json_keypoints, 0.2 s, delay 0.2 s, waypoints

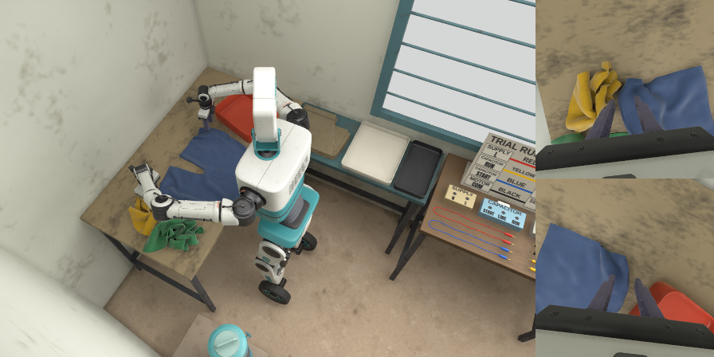R 604 -283 866, 9 0 -100, 23 -97 3, 46. L 612 227 866, 13 0 -99, -1 -100 0, 46. Base. Camera -401 779 2596, 27 -44 -85, -89 -46 -4
{"right": {"points": [593.0, -282.6, 985.2, 596.3, -251.2, 864.9, 611.5, -315.1, 866.5]}, "left": {"points": [596.8, 226.9, 984.8, 612.0, 193.8, 865.9, 612.7, 259.7, 865.9]}, "base": [0.0, 0.0, 0.000]}

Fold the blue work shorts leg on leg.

{"right": {"points": [587.7, -284.0, 941.3, 587.8, -252.8, 820.9, 607.5, -315.5, 822.5]}, "left": {"points": [595.7, 229.0, 941.3, 606.6, 195.5, 822.0, 607.3, 261.4, 821.7]}, "base": [-0.5, 0.0, 0.000]}
